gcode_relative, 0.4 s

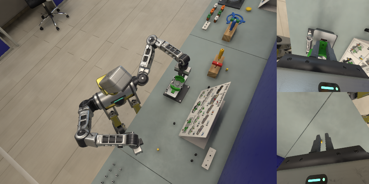R 463 -31 177, 0 0 -100, -100 9 0, 16. L 138 517 130, 0 0 -100, 86 52 0, 23. Base. Camera 720 13 1316, -47 11 -88, 45 88 -13

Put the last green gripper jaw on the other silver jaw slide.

T2 G91 G1 X0.0 Y0.2 Z-5.4 A0.0 B0.0 C0.0 S0.0
